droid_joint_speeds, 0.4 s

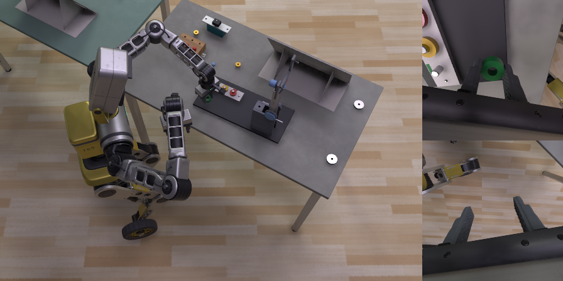R joints 130 46 -88 120 -50 101 -11, 289 -150 334, 0 0 -100, 100 0 0, 66. L joints 97 28 -109 88 -83 75 -8, 487 119 78, 0 0 -100, -91 -42 0, 33. Torso joints 358. Base. Camera 201 -931 1826, 12 43 -90, 96 -29 -1

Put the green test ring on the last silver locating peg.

[0.00, 0.00, 0.00, 0.00, 0.00, 0.00, 0.00, 0.40, -0.02, 0.20, 0.05, -0.45, 0.07, 0.12, -0.64, 1.00, 0.000, 0.000, 0.000, 0.000]
